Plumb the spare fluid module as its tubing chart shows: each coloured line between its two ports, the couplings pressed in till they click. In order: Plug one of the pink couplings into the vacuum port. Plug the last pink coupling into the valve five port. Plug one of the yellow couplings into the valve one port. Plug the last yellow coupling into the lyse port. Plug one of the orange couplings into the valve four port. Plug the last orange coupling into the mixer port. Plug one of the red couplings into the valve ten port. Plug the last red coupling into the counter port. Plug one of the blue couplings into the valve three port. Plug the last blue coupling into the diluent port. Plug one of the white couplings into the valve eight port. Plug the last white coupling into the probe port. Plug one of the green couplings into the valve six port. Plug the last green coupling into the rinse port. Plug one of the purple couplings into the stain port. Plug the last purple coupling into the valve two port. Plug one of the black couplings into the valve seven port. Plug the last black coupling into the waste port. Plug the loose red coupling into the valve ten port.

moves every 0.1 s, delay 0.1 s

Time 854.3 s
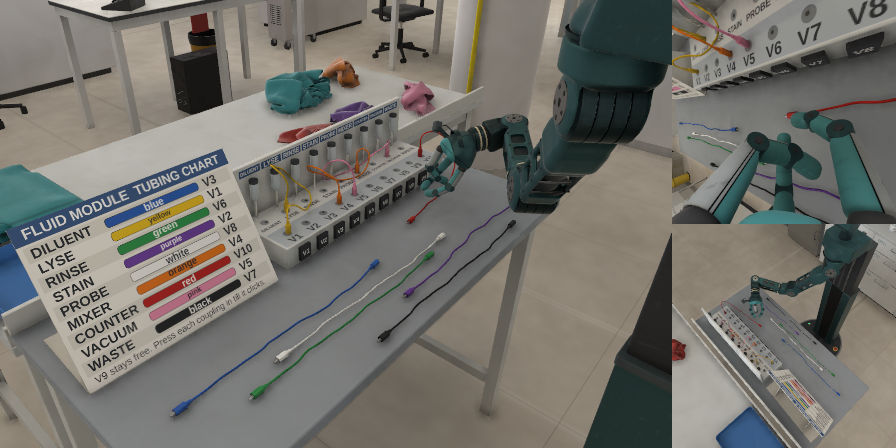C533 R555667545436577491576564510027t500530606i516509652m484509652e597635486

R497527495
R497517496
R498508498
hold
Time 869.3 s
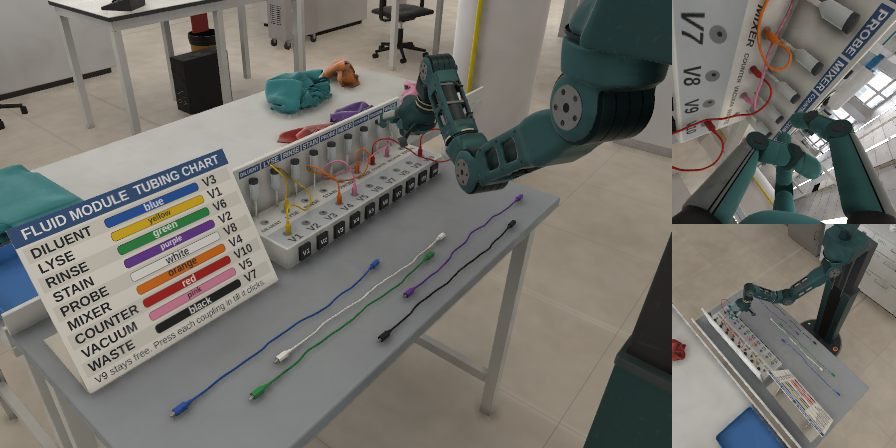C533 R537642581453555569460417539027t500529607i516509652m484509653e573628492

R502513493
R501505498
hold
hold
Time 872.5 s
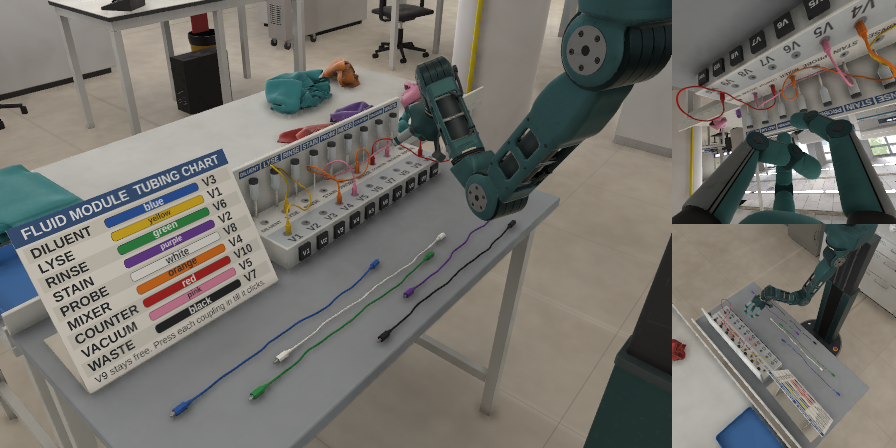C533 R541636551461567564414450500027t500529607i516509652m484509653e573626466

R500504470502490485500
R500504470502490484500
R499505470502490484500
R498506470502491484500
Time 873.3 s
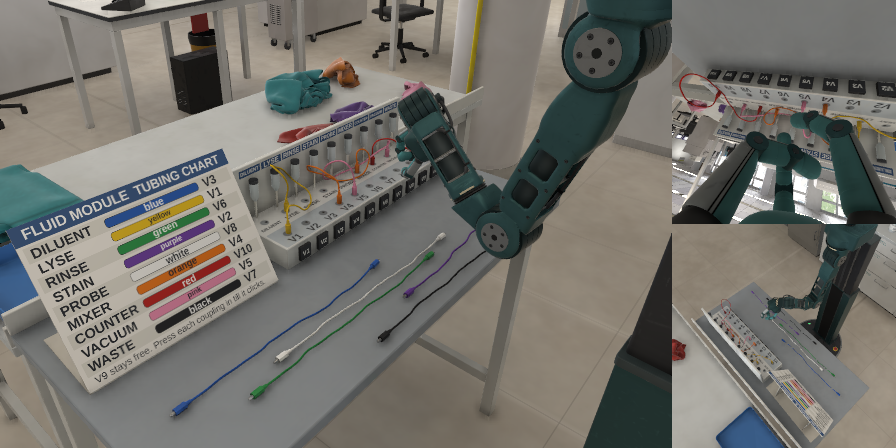C533 R541641525477578559404494471027t500530607i516509652m484509653e574633447

R490514474501491484500
R489515475500491484500
R488517475499490484500
R487517477500490484500
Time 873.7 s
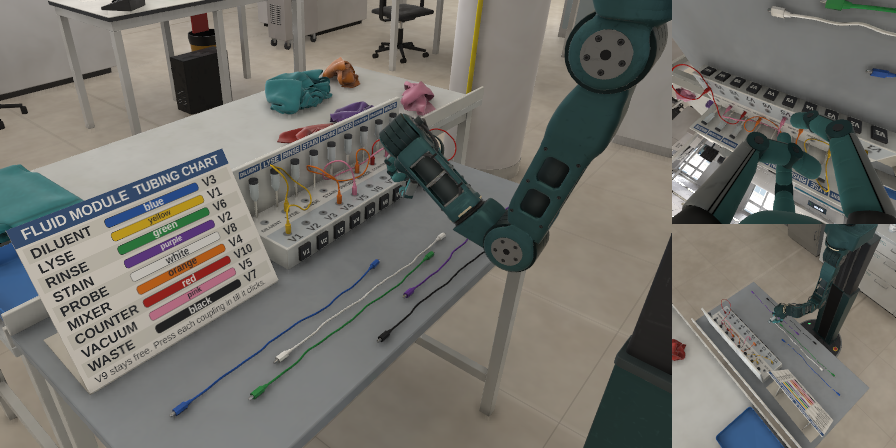C533 R537647514489581557411517458027t500529607i516509652m484509653e576634441

R486518477500490484500
R485519478500491484500
R484519478500491484500
R483518479500490484500
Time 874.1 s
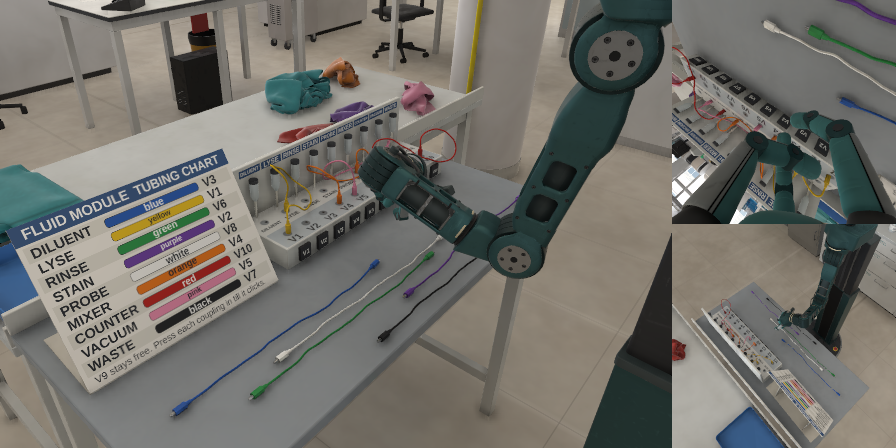C533 R532654504501583556424537446027t500529607i516509652m484509653e575634437

R482519479499490484500
R482519480499490484500
R483519480500490484500
R483520481500490485500
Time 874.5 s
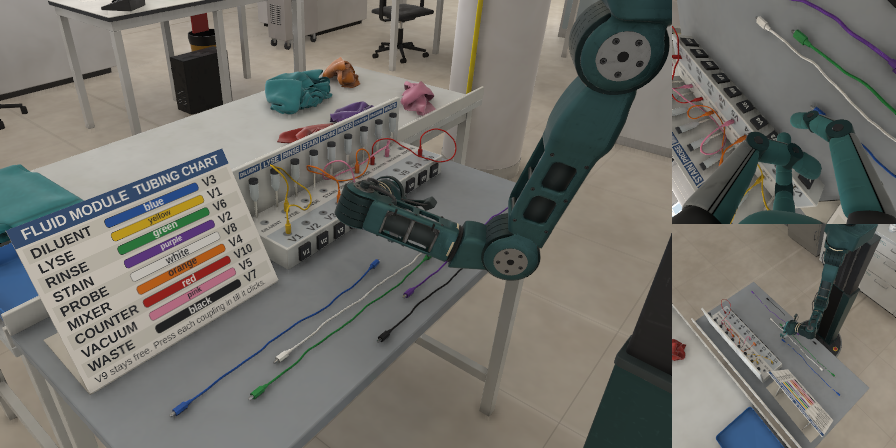C533 R525662495513581557443553437027t500529607i516509652m484509653e571634436

R483520482499491486500
R487521486499492488500
R492522491500494490500
R496520497500496494500
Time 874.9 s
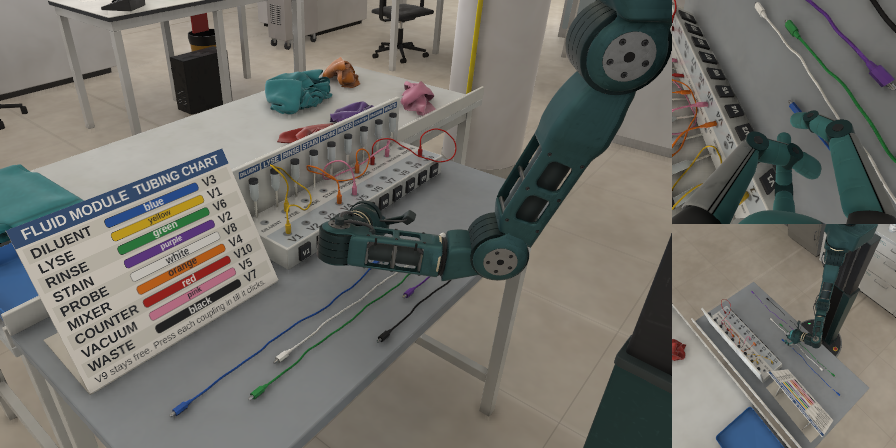C533 R518671488522578559465563431027t500529607i516509652m484509653e565632434

R499515501499498497500
R501509502
hold
hold
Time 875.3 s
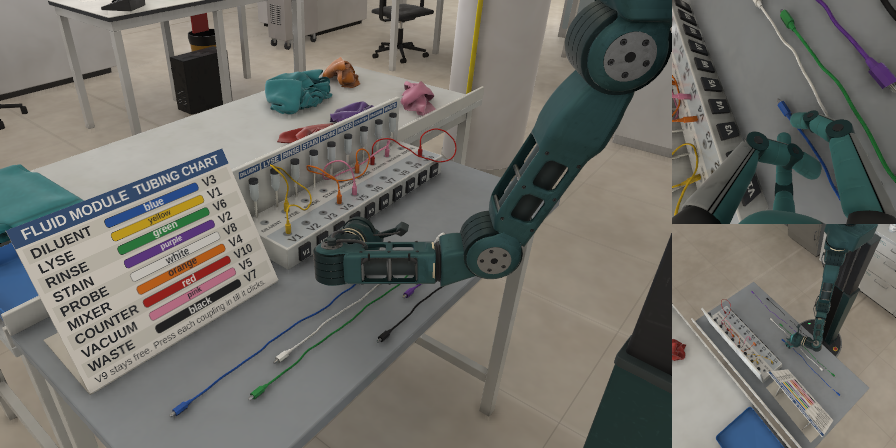C533 R517677488525576560471565429027t500530607i516509652m484509653e562631434

hold
R502507507500501501500
R504513513500502501500
R504514512
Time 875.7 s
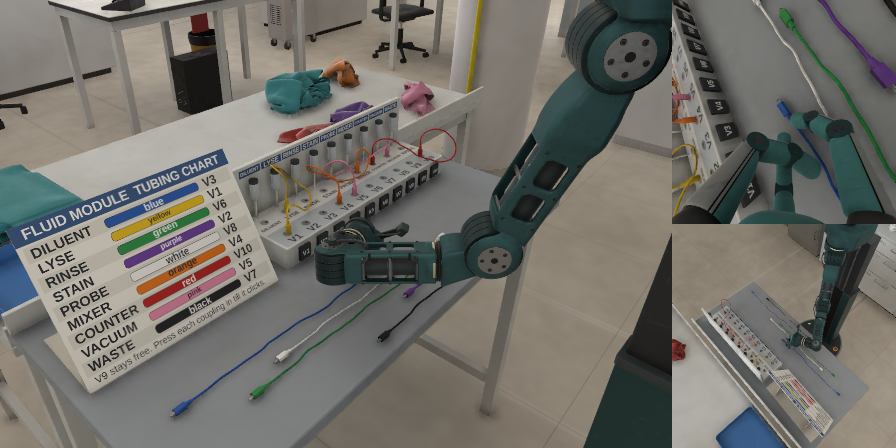C533 R518679489525576560471565430027t500529607i516509652m484509653e562631434

R503512506
R502510502
R501508500
Ri501501501
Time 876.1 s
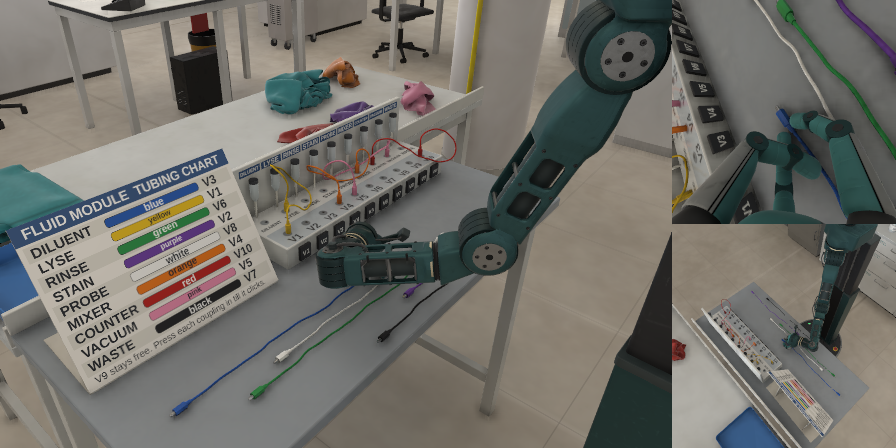C533 R519683492525576560469565430025t500530607i514508652m486508652e561631435

R501507500i504502503m496502502
R501506500i507504504m493504503
Ri509505505m490506504
Ri494497501m506497500
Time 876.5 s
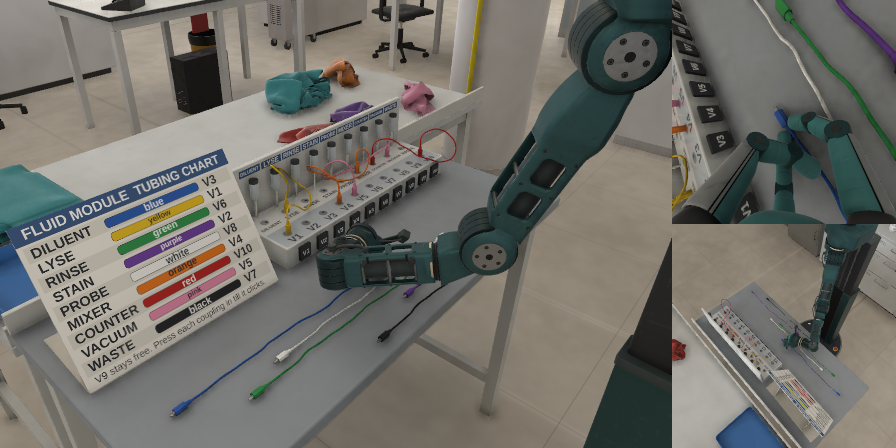C533 R519684492525576560469565430022t500529607i512507651m487507651e561631435

Rt500500499i483490489m518490488
hold
Ri489494492m512493491
Ri490495494m511494493
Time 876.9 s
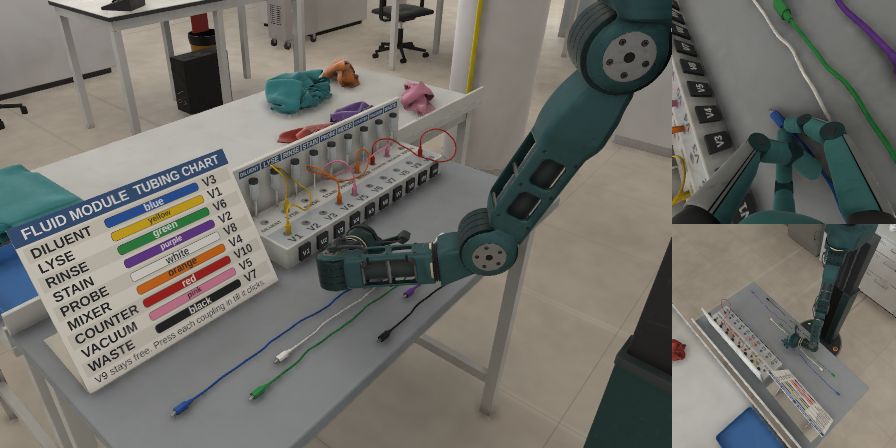C533 R519684492525576560469565430015t500529606i508505649m491505649e561631435

Ri491495495m510495494
Rt500500501i491496495
hold
hold
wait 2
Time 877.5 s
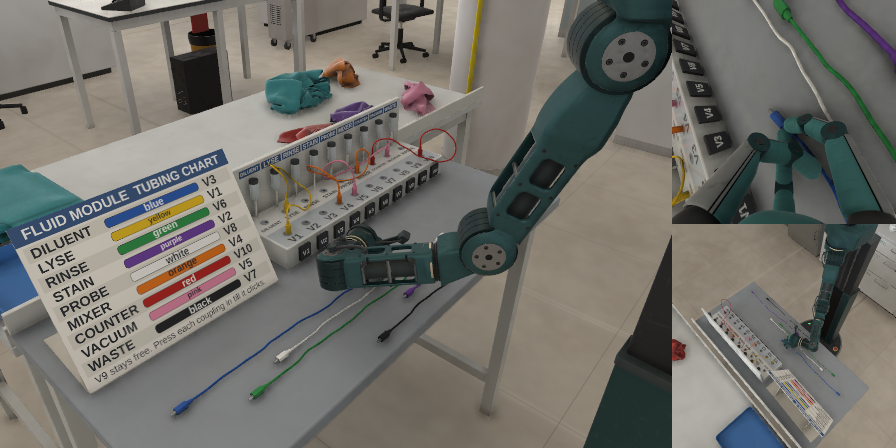C533 R519684492525576560469565430015t500529607i508505649m491505649e561631435

R500492500
R500481499
R499473498t500500499
R499473498
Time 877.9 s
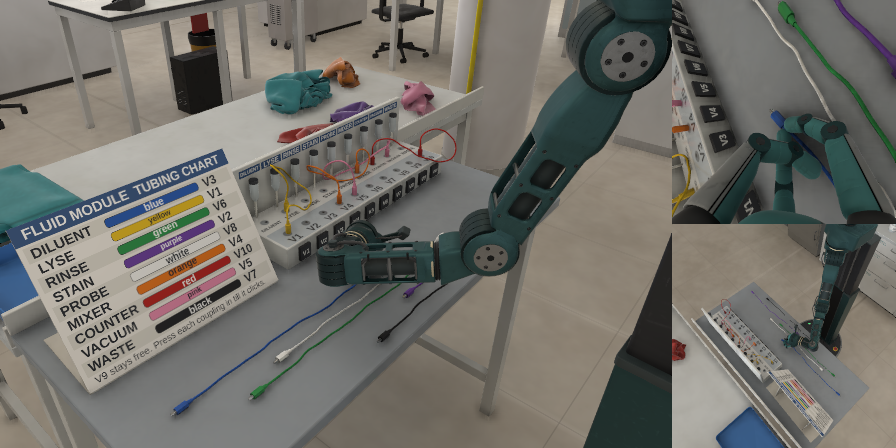C533 R519681492525577559469564430016t500529607i508505649m491505649e562631435

R499482498
Rt500500501
R500500500
hold
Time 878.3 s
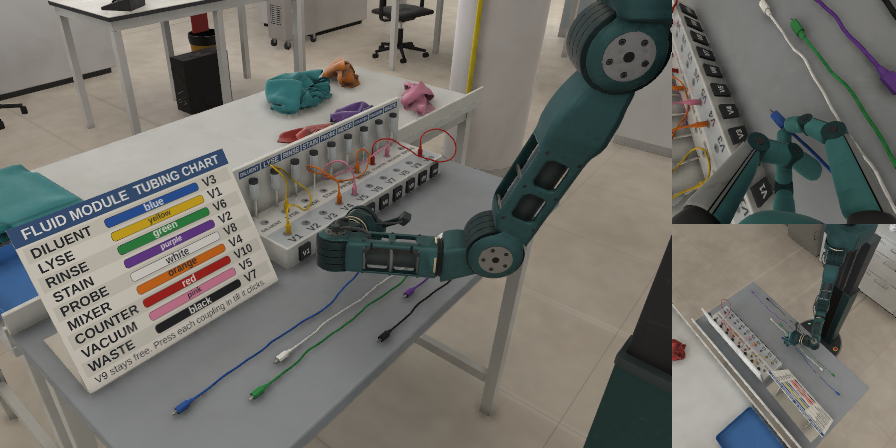C533 R519673491525577559469564430016t500530606i508505649m491505649e564632435

R500499501500501501500
R502492502499502505500
R504485503499504511500
R506481504499505515500
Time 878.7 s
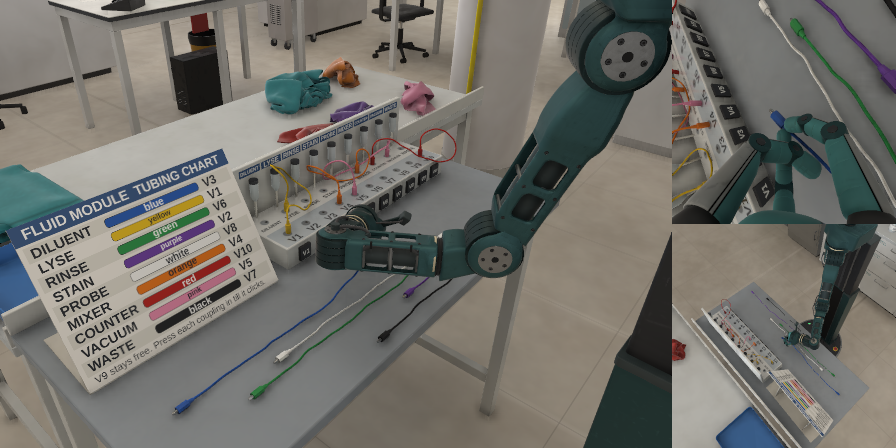C533 R519672491524578559467563430016t500530607i508505649m491505649e564632435

R507478505499506517500
R507478506498506518500
R506479506498506518500
R506480506499506517500
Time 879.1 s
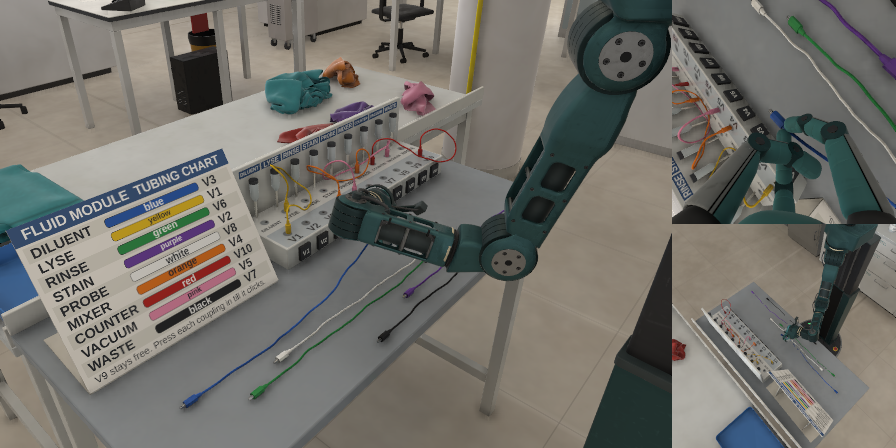C533 R521663493508583555447551432016t500530607i508505649m491505649e571634435

R506481507499506517500
R505482507499506518500
R505482507498506518500
R505483507498506517500
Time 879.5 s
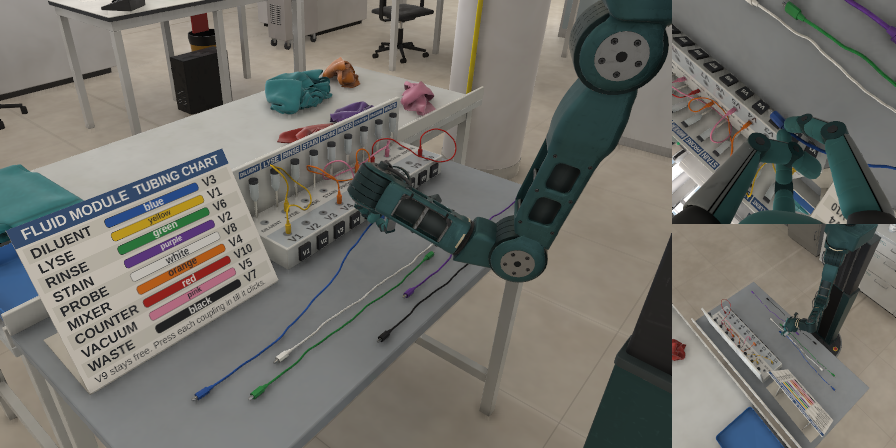C533 R523655496491584554430533437016t500529607i508505649m491505649e575635435

R503484508498506517500
R502485509498507517500
R502485509498507518500
R501485509498506518500
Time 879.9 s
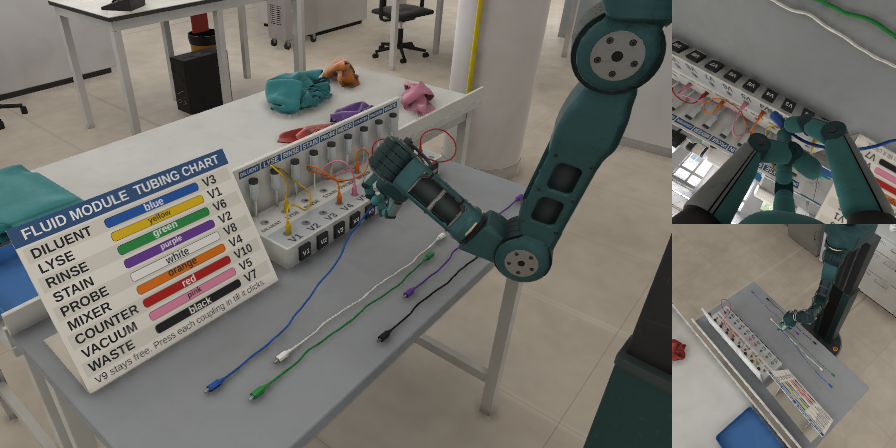C533 R524648499475581553419512443016t500530607i508505649m491505649e578635436

R500486509498506517500
R498488510498507517500
R496489511497507518500
R494490512497507517500
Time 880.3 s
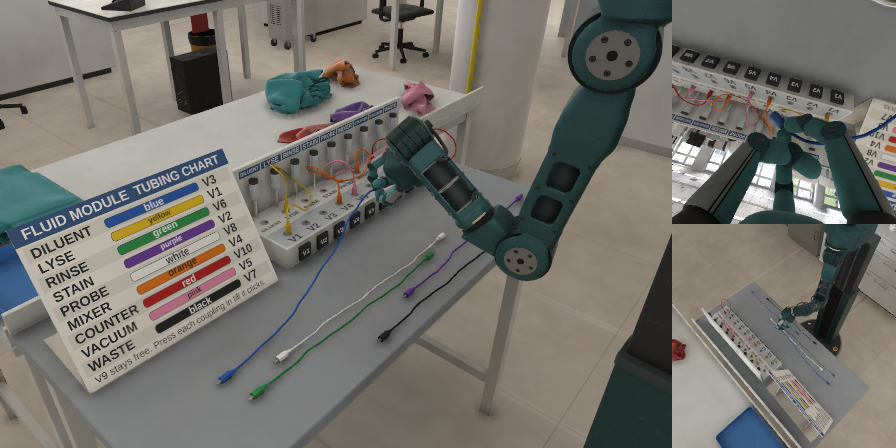C533 R523642503460574554414488451016t500530607i508505649m491505649e579635437

R492491512496507517500
R490493513496508517500
R489494513495508517500
R487495513494508516500
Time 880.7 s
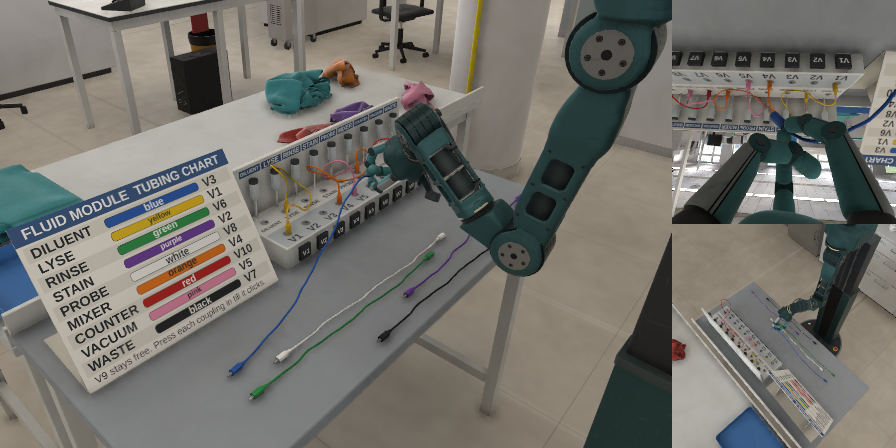C533 R520638508448565555415464461016t500530607i508505649m491505649e578635440

R486497513494508515500
R486499513494509515500
R485499512493509515500
R485499511492509515500
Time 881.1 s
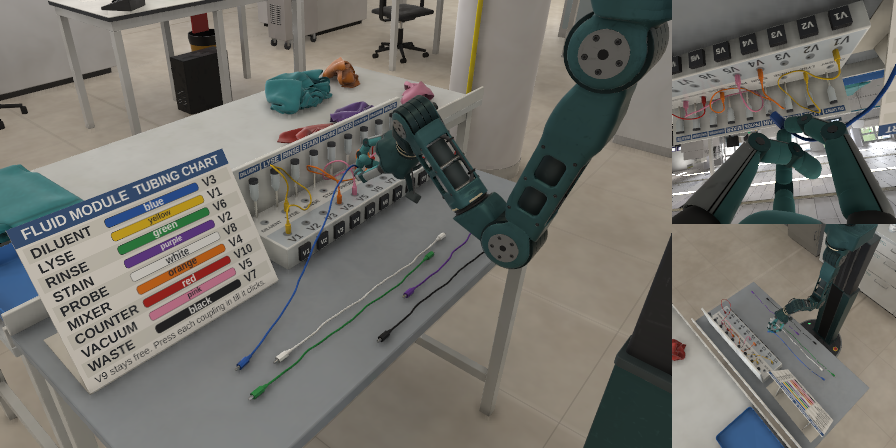C533 R514637514440557557422442476016t500530607i508505649m491505649e575634444

R484500511491509514500
R484502510490510513500
R484503509490510512500
R485504508489510511500
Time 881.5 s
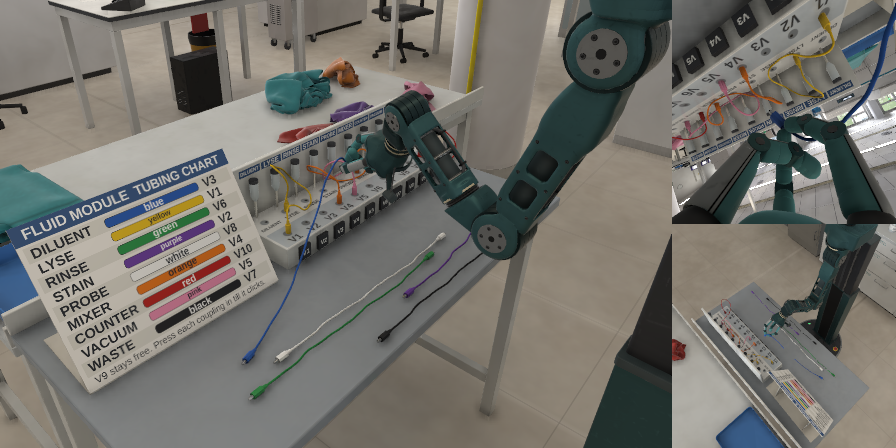C533 R507637519437551559434425495016t500529607i508505649m491505649e571632448

R486504507488510511500
R486504506487510510500
R487506505487509508500
R488512504489508506500
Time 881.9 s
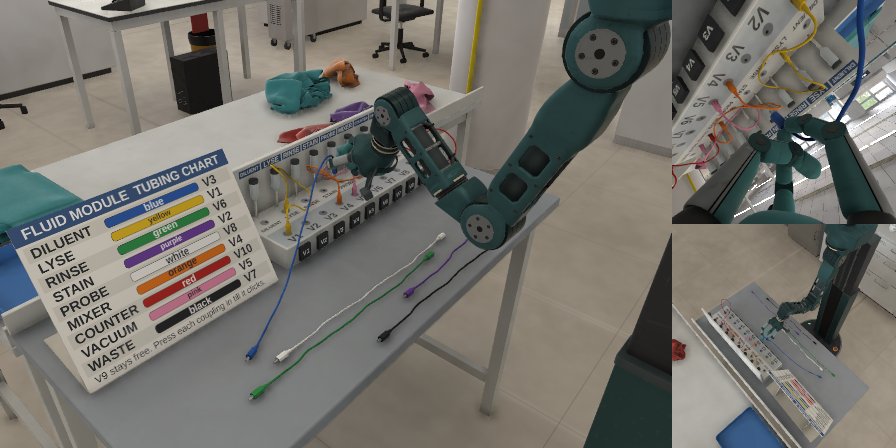C533 R501639522438552559447417517016t500530607i508505649m491505649e567630453

R491519503491506505500
R493531503494504503500
R496540504497502501500
R498538503
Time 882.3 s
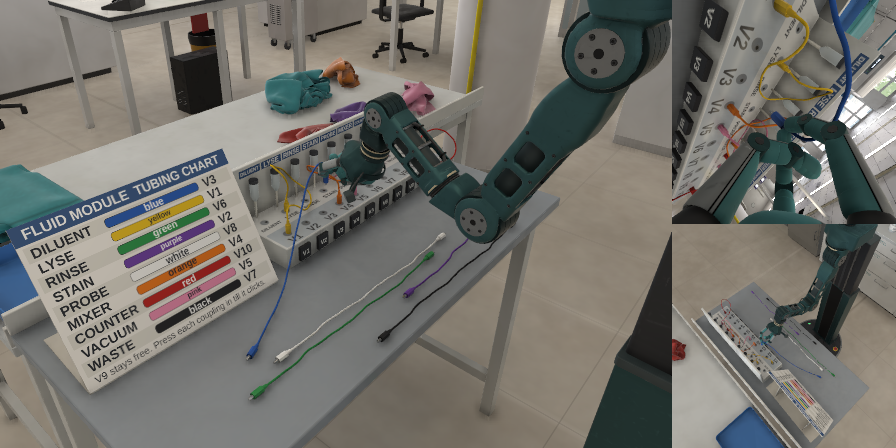C533 R496647524440555558456417533016t500530607i508505649m491505649e566629455

R499528503
R499518502
R499512502
R500506501
